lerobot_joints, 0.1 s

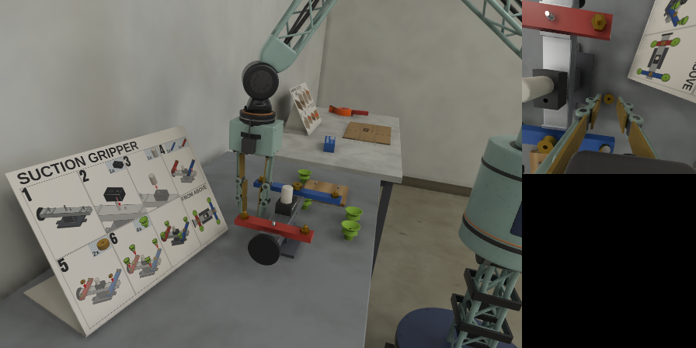R joints 65 54 94 0 32 -65, 379 -762 56, 0 0 -100, -1 -100 0, 41. Torso joints 240. Base. Camera 1178 -485 500, -88 -28 -38, -33 94 6
{"j1.pos": 65.4, "j2.pos": 53.5, "j3.pos": 94.3, "j4.pos": 0.2, "j5.pos": 32.2, "j6.pos": -65.0, "grip.pos": 23, "t1.pos": 240.0, "forward.pos": 0.0, "left.pos": 0.0, "turn_left.pos": 0.0}

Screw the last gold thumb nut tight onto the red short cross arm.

{"j1.pos": 65.4, "j2.pos": 54.9, "j3.pos": 94.2, "j4.pos": 0.1, "j5.pos": 30.8, "j6.pos": -65.0, "grip.pos": 23, "t1.pos": 239.9, "forward.pos": -0.1, "left.pos": 0.1, "turn_left.pos": 0.0}
